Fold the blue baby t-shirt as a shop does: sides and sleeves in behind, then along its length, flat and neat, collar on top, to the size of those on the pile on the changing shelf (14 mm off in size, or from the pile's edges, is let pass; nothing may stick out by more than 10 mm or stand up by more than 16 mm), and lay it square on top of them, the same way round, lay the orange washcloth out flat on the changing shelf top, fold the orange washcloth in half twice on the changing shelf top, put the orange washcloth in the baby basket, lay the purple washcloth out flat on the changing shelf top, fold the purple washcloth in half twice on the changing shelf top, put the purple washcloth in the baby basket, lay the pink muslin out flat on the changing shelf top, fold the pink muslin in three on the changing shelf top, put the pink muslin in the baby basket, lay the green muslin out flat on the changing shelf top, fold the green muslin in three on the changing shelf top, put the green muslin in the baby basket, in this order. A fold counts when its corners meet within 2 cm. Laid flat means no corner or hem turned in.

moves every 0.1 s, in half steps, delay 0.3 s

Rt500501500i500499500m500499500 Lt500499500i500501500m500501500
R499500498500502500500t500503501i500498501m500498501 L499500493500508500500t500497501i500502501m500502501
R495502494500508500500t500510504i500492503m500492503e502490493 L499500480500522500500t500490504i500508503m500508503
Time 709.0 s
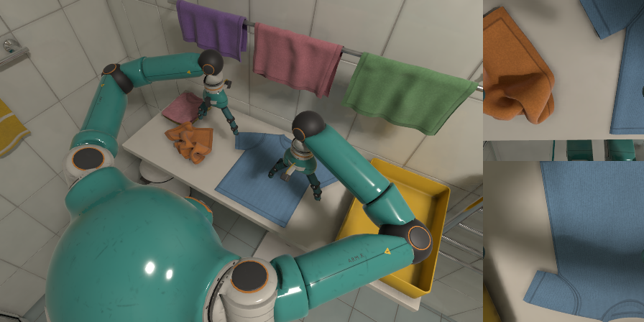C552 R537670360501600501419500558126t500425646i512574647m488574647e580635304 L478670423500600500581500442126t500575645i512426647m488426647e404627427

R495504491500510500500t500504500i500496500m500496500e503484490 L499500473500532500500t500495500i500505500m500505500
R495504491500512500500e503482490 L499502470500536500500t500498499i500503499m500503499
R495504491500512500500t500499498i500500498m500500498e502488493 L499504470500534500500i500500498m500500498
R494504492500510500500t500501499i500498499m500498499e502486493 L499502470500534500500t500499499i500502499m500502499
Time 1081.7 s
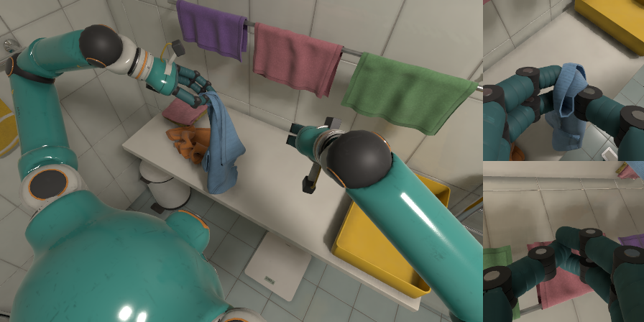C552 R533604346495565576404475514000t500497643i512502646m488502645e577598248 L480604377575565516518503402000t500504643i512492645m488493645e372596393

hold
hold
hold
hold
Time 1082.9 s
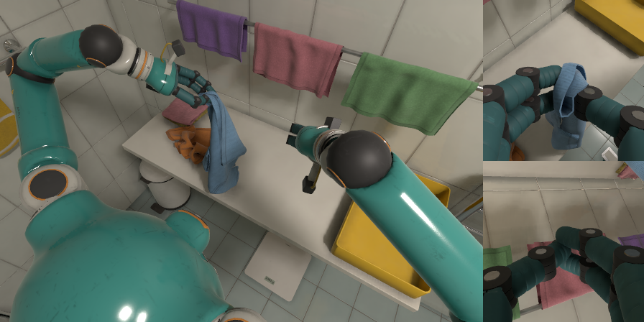C552 R533604346495565576404475514000t500497643i512502646m488502645e577598248 L480604377575565516518503402000t500505643i512492645m488493645e372596393

hold
hold
hold
hold
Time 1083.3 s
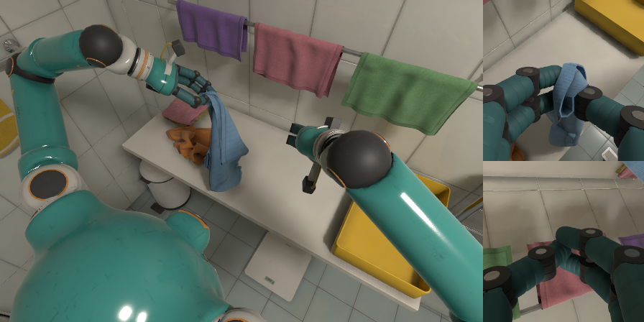C552 R533604346495565576404475514000t500497643i512502646m488502645e577598248 L480604377575565516518503402000t500505643i512492645m488493645e372596393

hold
hold
hold
hold
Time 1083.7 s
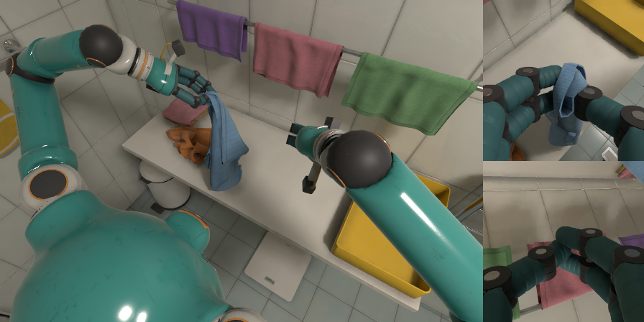C552 R533604346495565576404475514000t500497643i512502646m488502645e577598248 L480604377575565516518503402000t500505643i512492645m488493645e372596393

hold
hold
hold
hold
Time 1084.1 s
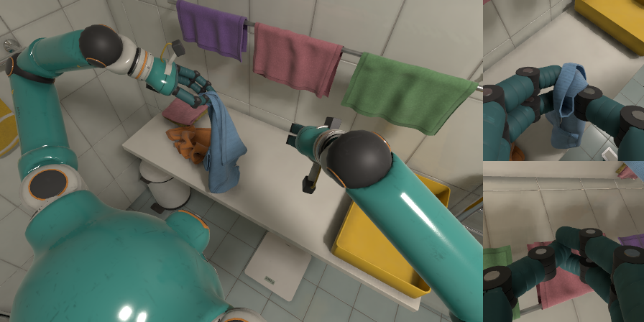C552 R533604346495565576404475514000t500497643i512502646m488502645e577598248 L480604377575565516518503402000t500505643i512492645m488493645e372596393

hold
hold
hold
hold
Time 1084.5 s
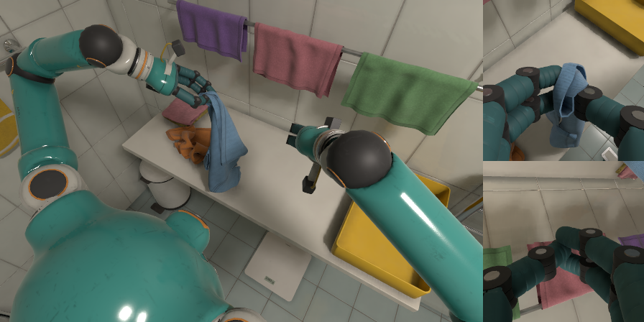C552 R533604346495565576404475514000t500497643i512502646m488502645e577598248 L480604377575565516518503402000t500505643i512492645m488493645e372596393

hold
hold
hold
hold
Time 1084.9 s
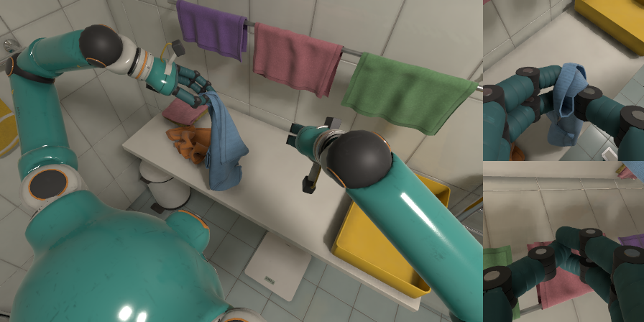C552 R533604346495565576404475514000t500497643i512502646m488502645e577598248 L480604377575565516518503402000t500505643i512492645m488493645e372596393

hold
hold
hold
hold
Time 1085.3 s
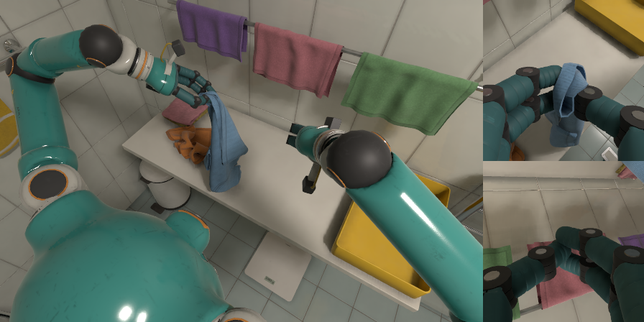C552 R533604346495565576404475514000t500497643i512502646m488502645e577598248 L480604377575565516518503402000t500505643i512492645m488493645e372596393

R499512498509492498500 L507480505493490501500e517486502
R499526498516486498500t500507496i500494497m500494497 L513460513488480502500e532474505
R500532497519486498500t500495500i500505500m500505500 L516452513486476501500
R499532496520486499500t500493502i500507501m500507501 L514460512486478501500
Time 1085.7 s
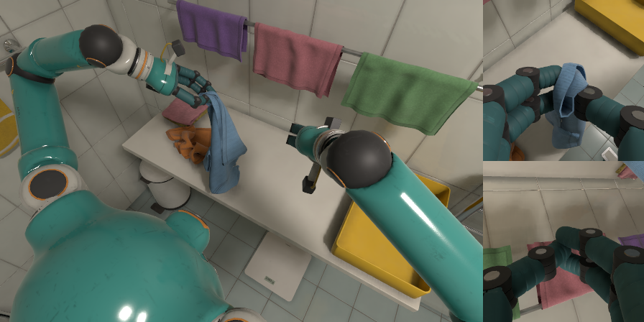C552 R533604346495565576404475514000t500497643i512502646m488502645e577598248 L480604377575565516518503402000t500504643i512492645m488493645e372596393

R496524498522484498500t500485502i500514501m500515501 L511462514486478501500
R496524498519484498500t500493502i500506501m500506501 L510470513486476501500
R497522500516488498500t500490501i500510501m500510501 L510478510486476498500
R498520501514490499500t500496500i500504500m500504500 L509484508486476496500
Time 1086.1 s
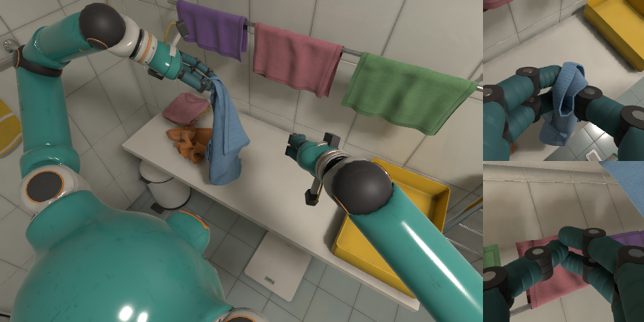C552 R532611346487553584403477499000t500492644i512507646m488507646e576602234 L483595380570568521535493407000t500504643i512492645m488493645e382590395

R497520502513490500500t500494500i500507500m500507500 L507486509487474493500
R497520502512490498500t500497500i500503500m500503500 L509488508487474493500
R495520504512490498500t500496500i500505500m500504500 L509488508485474494500
R495520504512490498500t500496500i500504500m500503500 L509488508485474494500
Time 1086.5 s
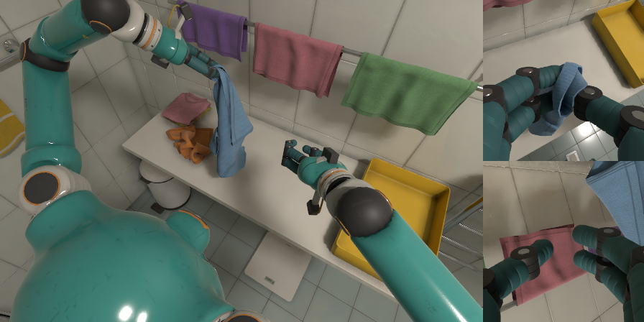C552 R531615346480544588403479489017t500482646i512516647m488517647e574603228 L485591382567570525549484414000t500504643i512492645m488493645e386587395

R495520504512490498500m500504500 L509488508485476494500
R492518503512490498500t500497500i500503500m500504500 L509490508485476494500
R491518505514490499500 L508492507484474492500
R491518505514492499500t500497500i500503500m500503500 L508490507485474491500
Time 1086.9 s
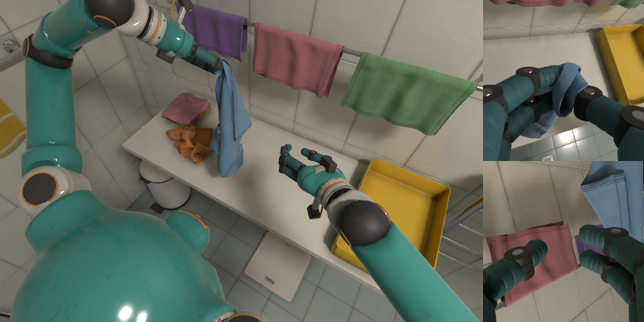C552 R530619347473536589404482478028t500477646i512522647m488522647e573604225 L487588384565570531565471430000t500504643i512492645m488493645e391584394

R492518506512492498500 L506490508487476493500
R492516506512490498500t500497500i500503500m500503500 L508492507485476494500
R492514506512490498500m500502500 L508494507485474494500
R491514507512490498500t500497500i500503500m500503500 L507494505485474494500
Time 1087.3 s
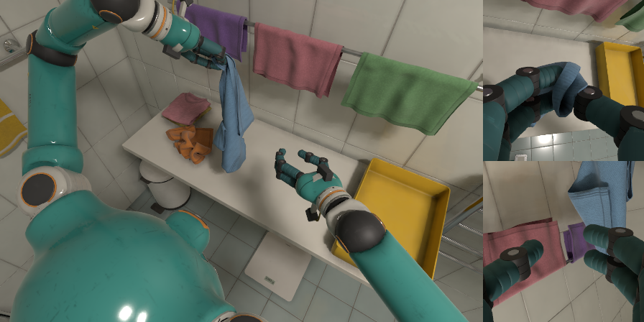C552 R528623348467527590406486470034t500474646i512525647m488525647e574607225 L489586386562570535575460447000t500504643i512492645m488493645e394582394

R489514509513490500500m500502500 L505494503485476494500
R488512507513492500500t500497500i500503500m500502500 L505494503485476494500
R488512507512492498500e506504513 L507496505485476494500e511486494
R487510510512490498500t500498500i500503500m500503500e503486520 L505496503485474494500
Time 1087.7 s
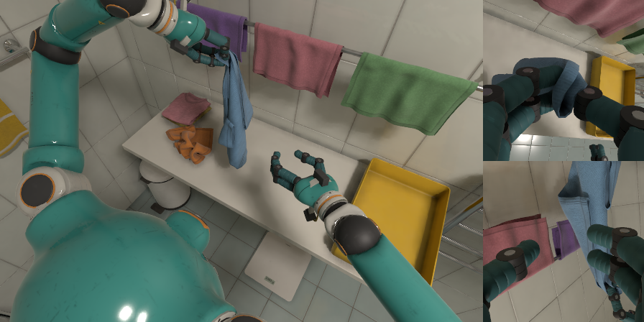C552 R526626349461520590408490462040t500471646i512528647m488528647e575611227 L490584387558572538581452467000t500504643i512492645m488493645e398580393

R487508510513490497500m500502500e505488522 L502496503485474494500
R487510510513490497500t500497500i500503500m500503500e506498523 L502498503485476494500
R487508510512490498500t500498500 L504498502485476494500
R487506510510492500500 L504500502488476494500
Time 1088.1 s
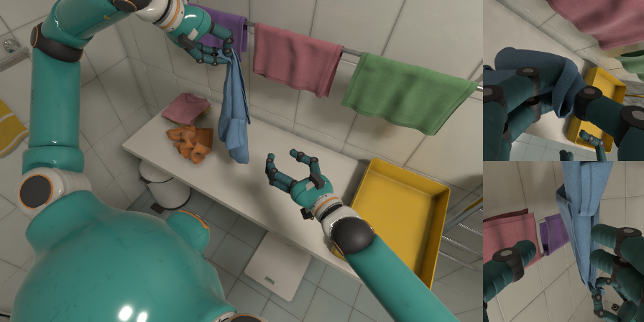C552 R523628351455512588411494455045t500468646i512531647m488531647e577611231 L491583388554574540583446488000t500504643i512492645m488493645e400577392

R491502507507494499500 L502496499492484496500
hold
hold
hold
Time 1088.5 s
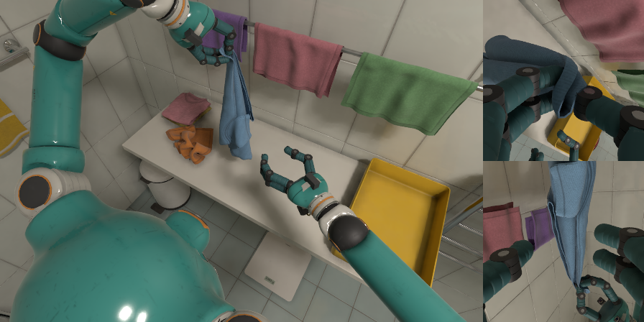C552 R520630353449505586414499449049t500466646i512533647m488533647e578613235 L492583389550576542581442508000t500504643i512492645m488493645e403576391

hold
hold
hold
hold
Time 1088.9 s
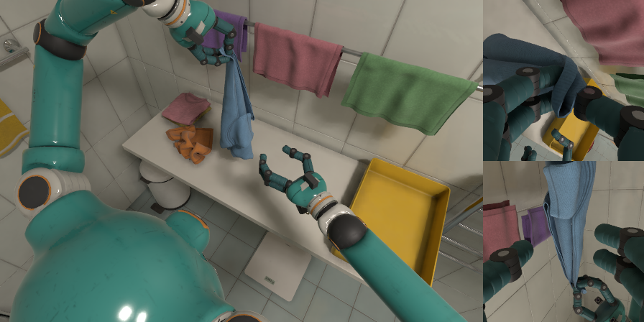C552 R520630353448505585414500448049t500466646i512533647m488533647e578613236 L491583389550576542581442509000t500504643i512492645m488493645e403576391

hold
hold
hold
hold
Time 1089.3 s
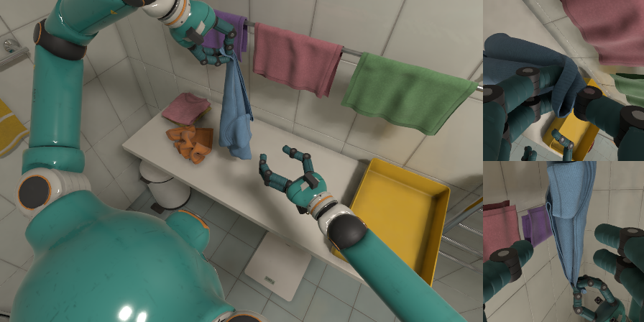C552 R520630353448505585414500448049t500466646i512533647m488533647e578613236 L491583389550576542581442509000t500504643i512492645m488493645e403576391

hold
hold
hold
hold
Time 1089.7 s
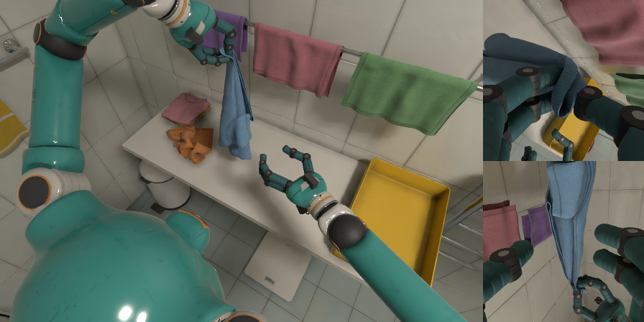C552 R520630353448505585414500448049t500466646i512533647m488533647e578613236 L491583389550576542581442509000t500504643i512492645m488493645e403576391

R495488519498494497500t500502500i500497500m500498500
R490476542495488497500t500504499i500497499m500497499
R485470555493484495500t500505500i500495500m500495500e502452570
R483472559492484493500t500505499i500496499m500496499
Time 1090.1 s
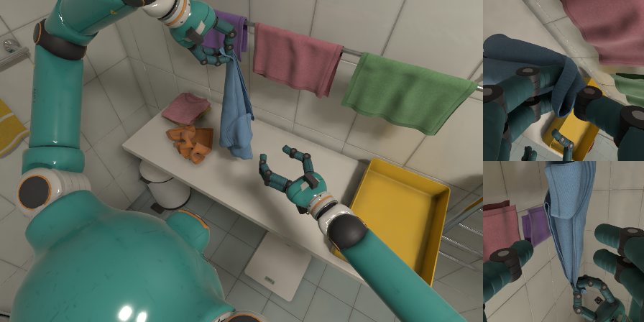C552 R520630353448505585414500448049t500466646i512533647m488533647e578613236 L491583389550576542581442509000t500504643i512492645m488493645e403576391

R481474559492484493500t500501500i500499500m500499500
R477472561493484495500t500501500i500499500m500499500
R476474563495490497500t500506499i500496500m500496500 L500500500
R474478564t500504500
